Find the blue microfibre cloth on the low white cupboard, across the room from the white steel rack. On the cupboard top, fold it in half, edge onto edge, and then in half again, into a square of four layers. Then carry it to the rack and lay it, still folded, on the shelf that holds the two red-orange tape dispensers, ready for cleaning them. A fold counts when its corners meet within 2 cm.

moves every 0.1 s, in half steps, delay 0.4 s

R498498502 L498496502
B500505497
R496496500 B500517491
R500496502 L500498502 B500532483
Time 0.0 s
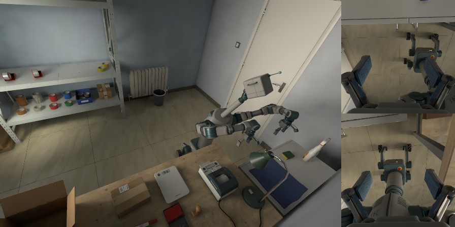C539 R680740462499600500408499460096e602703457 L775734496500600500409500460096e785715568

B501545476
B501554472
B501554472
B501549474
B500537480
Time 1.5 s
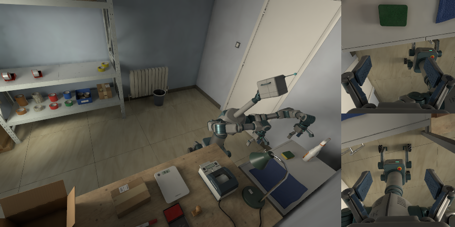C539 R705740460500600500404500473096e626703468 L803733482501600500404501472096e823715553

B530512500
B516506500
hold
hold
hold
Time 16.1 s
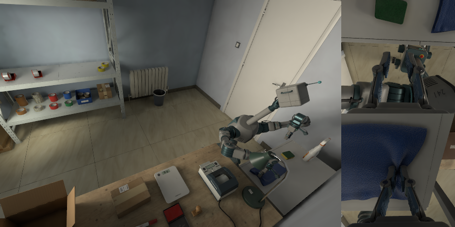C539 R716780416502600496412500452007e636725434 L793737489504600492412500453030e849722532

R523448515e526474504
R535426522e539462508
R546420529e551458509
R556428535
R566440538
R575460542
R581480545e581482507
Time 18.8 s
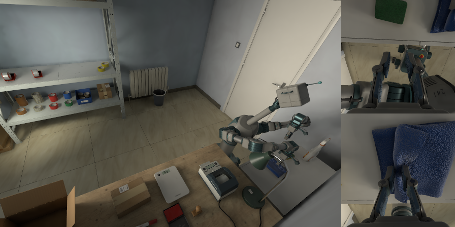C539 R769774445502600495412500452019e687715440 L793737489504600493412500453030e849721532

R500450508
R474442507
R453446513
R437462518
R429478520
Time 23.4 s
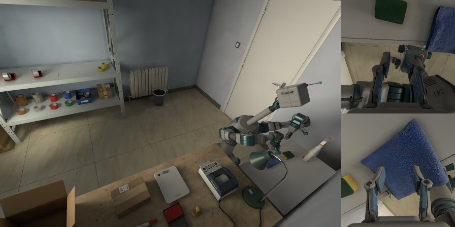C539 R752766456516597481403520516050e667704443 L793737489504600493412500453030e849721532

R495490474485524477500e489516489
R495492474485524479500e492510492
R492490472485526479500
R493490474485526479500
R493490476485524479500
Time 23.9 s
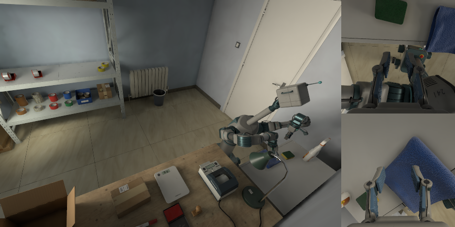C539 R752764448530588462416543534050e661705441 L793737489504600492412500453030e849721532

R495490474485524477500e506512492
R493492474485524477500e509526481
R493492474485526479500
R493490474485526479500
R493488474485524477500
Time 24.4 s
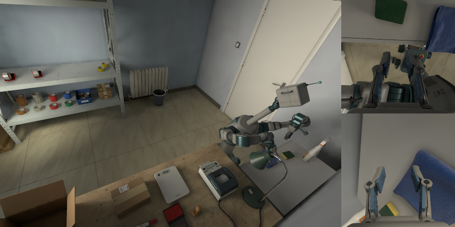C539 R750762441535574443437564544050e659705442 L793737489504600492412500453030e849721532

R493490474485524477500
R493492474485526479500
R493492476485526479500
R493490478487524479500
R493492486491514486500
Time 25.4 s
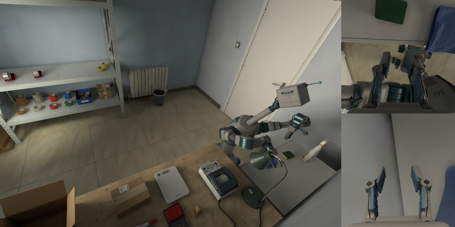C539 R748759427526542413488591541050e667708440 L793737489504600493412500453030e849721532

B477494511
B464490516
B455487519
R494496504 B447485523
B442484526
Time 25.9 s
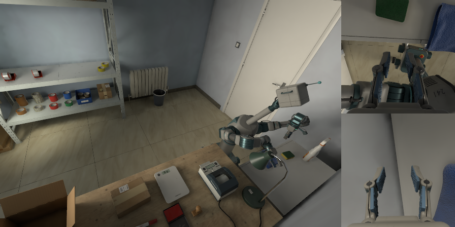C539 R748760430527542414487591540050e667708441 L793738492504600493412500452030e848721534

B440483527
B440483527
B443484525
B450486522
B458489519
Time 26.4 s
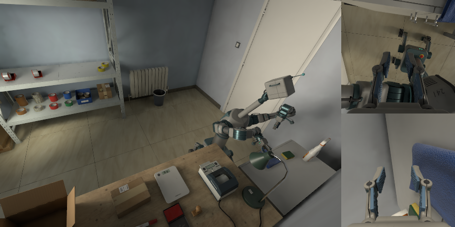C539 R742759458534542416484591539050e660708461 L781737524505600493416500445030e834721567

B468492515
B479495509
B491498504
hold
hold
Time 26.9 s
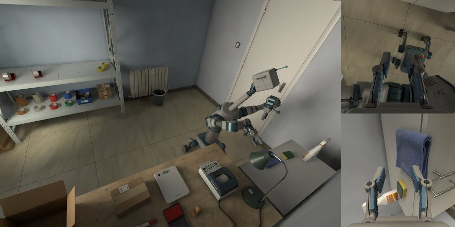C539 R734759485541542419481591537050e653708482 L767737554505600493421500438030e816721604

hold
hold
hold
hold
hold
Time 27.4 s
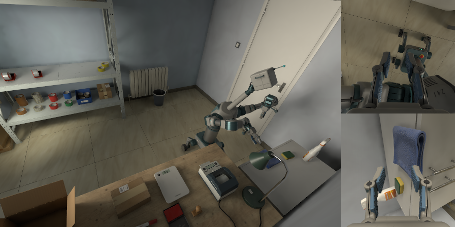C539 R733759489542542420480591537050e651708486 L766738558505600494422500437030e812722611

hold
R516522503498500498520
R536550502
R546562503496500498500
R546558503496500498500
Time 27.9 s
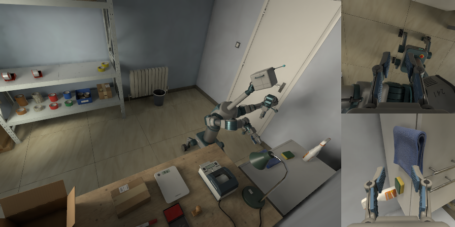C539 R733759489542542420481591537050e651708486 L766737558505600493422500437030e812721611

R544558505496500498500
R542556502
R541544482498498498500
R538528462498498498500e516522497
R529508454
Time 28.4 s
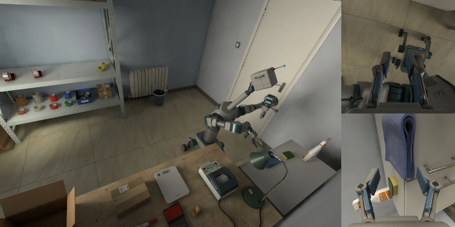C539 R744773489542539418482592535070e665715486 L766737558505600493422500437030e812722611

R524488457
R511474475
R500466494
R496474502
hold
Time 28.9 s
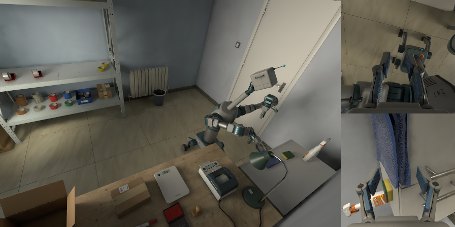C539 R754782481543537418482593533070e673723487 L766737558505600493422500437030e812721611

hold
R498496500
hold
hold
hold
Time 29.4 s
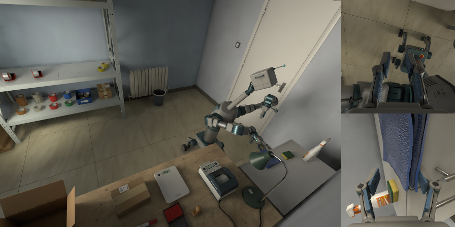C539 R755777479543538418482593533070e670721486 L766737558505600493422500437030e812721611

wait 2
R496496502500500500460
R496498504500500500460
R494504506500500500460
R493508510500500498460
R493510512500500498464
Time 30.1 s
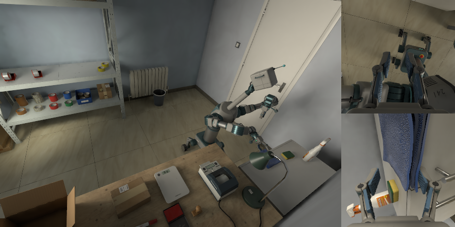C539 R755777479543537418482593533070e670721486 L766737558505600493422500437030e812721611

R493510510
R494504506
hold
hold
hold
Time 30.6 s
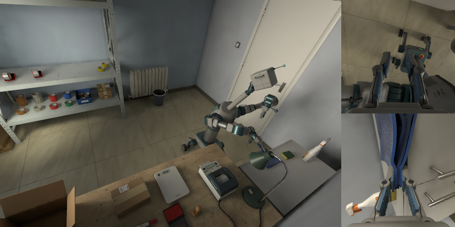C539 R754779482544537418483593533009e671722486 L766737558505600493422500437030e812721611

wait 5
R500472496
R501444490
R503424482
R503412476e468462506
R500406468502500502500
R498406464
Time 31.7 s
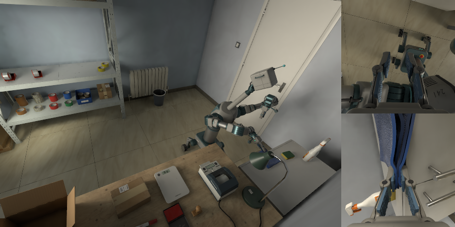C539 R754778482544537418483593533009e671721486 L766737558505600493422500437030e812721611

R496406460502500500500
R496406458502500500500
R496404460502500500500
R496406462502500500500e478478509
R496406460502500500500
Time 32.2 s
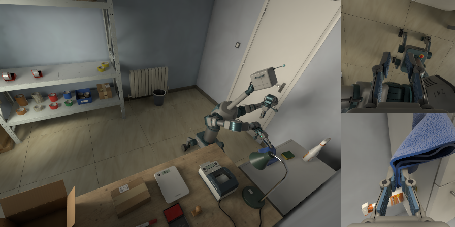C539 R755755474543539418482592534009e661711487 L766737558505600493422500437030e812721611

R496406460502498502500
R496406460
R496412464502500500500
R495446480
R496480494
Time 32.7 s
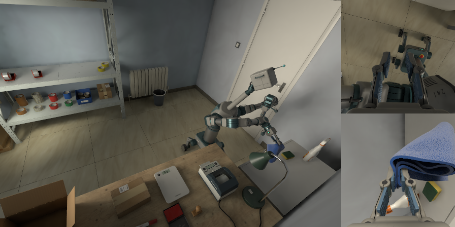C539 R755730462542541419482591536009e653704489 L766737558505600493422500437030e812721611

hold
hold
hold
hold
hold
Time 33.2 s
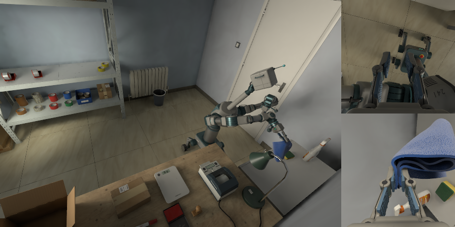C539 R755713455542542420481591537009e652702491 L766737558505600493422500437030e812721611

hold
hold
hold
hold
hold
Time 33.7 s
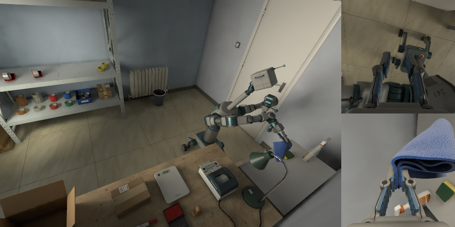C539 R755713454542542420481591537009e652702491 L766737558505600493422500437030e812721611

hold
hold
hold
hold
hold
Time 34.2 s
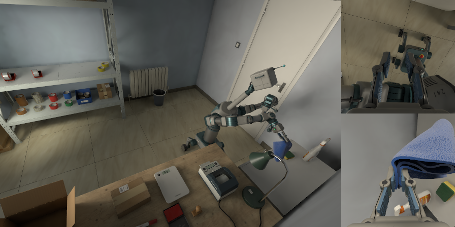C539 R755713454542542420481591537009e652702491 L766737558505600493422500437030e812721611

hold
hold
hold
hold
hold
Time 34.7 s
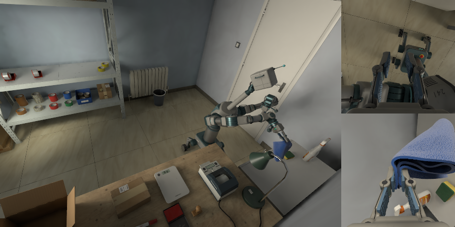C539 R755713454542542420481591537009e652702491 L766737558505600493422500437030e812721611

hold
hold
hold
hold
hold
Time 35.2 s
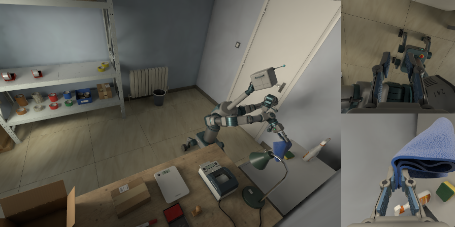C539 R755713454542542420481591537009e652702491 L766737558505600493422500437030e812721611

hold
hold
hold
hold
hold
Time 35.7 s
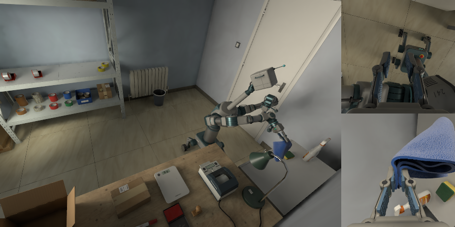C539 R755713454542542420481591537009e652702491 L766737558505600493422500437030e812721611

hold
hold
hold
hold
hold
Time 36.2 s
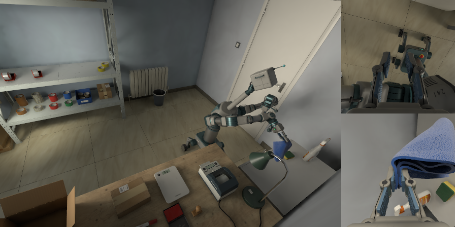C539 R755713454542542420481591537009e652702491 L766737558505600493422500437030e812721611

hold
hold
hold
hold
hold
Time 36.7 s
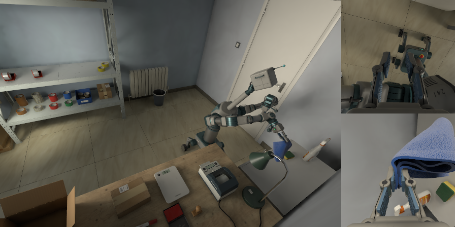C539 R755713454542542420481591537009e652702491 L766737558505600493422500437030e812721611

hold
hold
hold
hold
hold
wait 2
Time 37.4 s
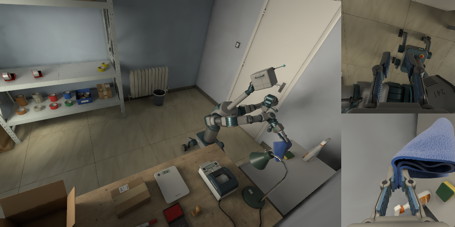C539 R755713454542542420481591537009e652702491 L766737558505600493422500437030e812721611

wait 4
B498499499
B491498496
B481495491
B471493486
B462491481
R492496502 B455489477
B448487474
B442487472
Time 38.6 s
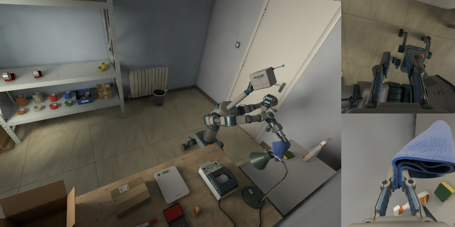C539 R753714455541542419481591538009e648702495 L764738559505600494422500438030e809721612

B438486470
B435485468
B435485468
B436486468
B438486469
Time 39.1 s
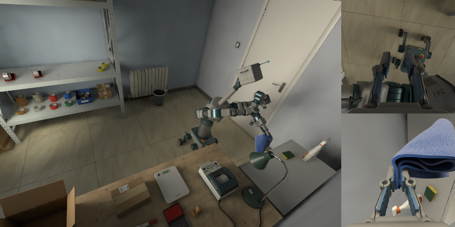C539 R720714470534542416485591539009e621702518 L741737572505600493416500446030e792721620

B442487472
B447488474
B454489477
B461490481
B471493486
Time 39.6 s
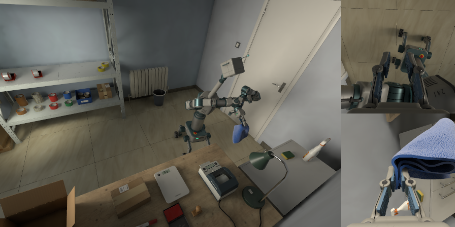C539 R684713492524542413489591540009e589702553 L717737590504600492411500455030e771721634

B480495490
B490497495
B498497496
B503493491
B506486484
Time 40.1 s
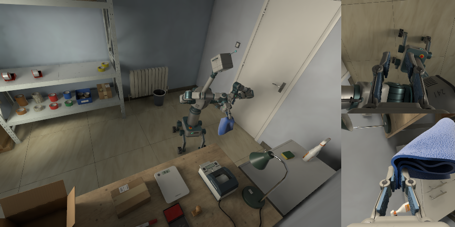C539 R656713513516542411493591541009e570702578 L698737608503600492407500464030e758722644

B508478475
B510470466
B512464459
R488498501502500498500 B513458451
B514453445
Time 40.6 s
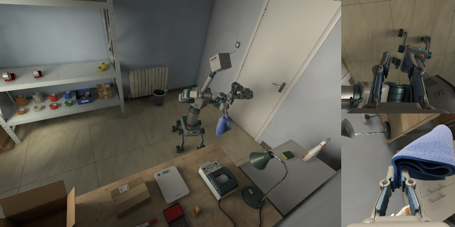C539 R649713512513542410493591541009e563702581 L693738606502600492406499467030e753721640

B516448439
B517444433
B518440429
B518437425
B519434423
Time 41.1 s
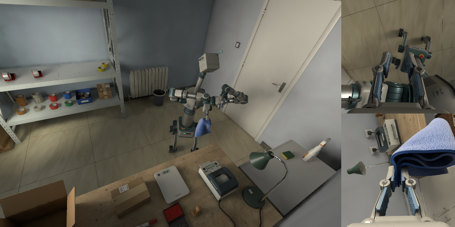C539 R598714501498542409501591542009e525702583 L658737586501600492401500483030e723720609

R498494506 B519433422
B519432421
B519433421
B519433422
B518436425
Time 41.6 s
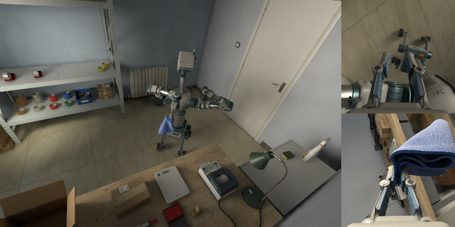C539 R517714500473543414513591541009e470702600 L598737566499600492401500511030e667720570

B518438427
B517442432
B516446436
B515452443
B514457449
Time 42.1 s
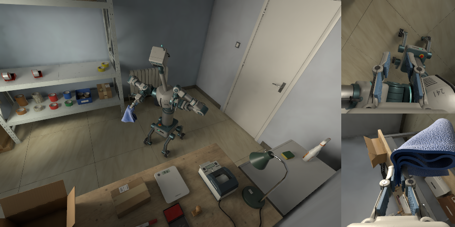C539 R433714525449543425524590535009e417702634 L529737564497600493408500540030e597721548

B511463456
B509469463
B508476472
B506483480
B503491489
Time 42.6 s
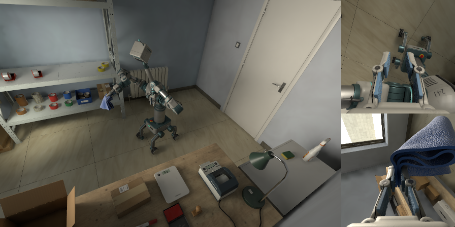C539 R374713562433543439532590528009e385702670 L477737577495600493420500560030e540722545

B502498496
B503502497
B506505493
B510507488
B515510484
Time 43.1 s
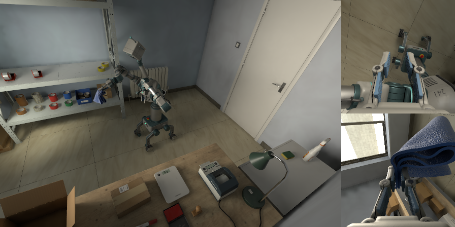C539 R352714582428543446535590525009e374702687 L456737587495600494426501568030e517722548

B519512480
B522515475
B526518471
B530520467
B533522463
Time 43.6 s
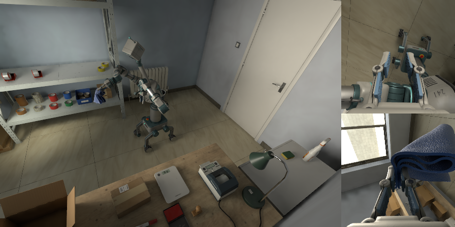C539 R347713581425542449535591524009e372702686 L451737582494600494429500570030e509722542

B536524459
B540526456
B543528453
B546529449
B548530446
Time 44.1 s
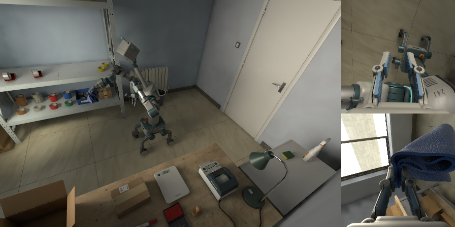C539 R329713581420543458538591520009e366702683 L433737570493600495437500578030e486722524

B551532444
B554534441
B555535439
B557536437
B559536435
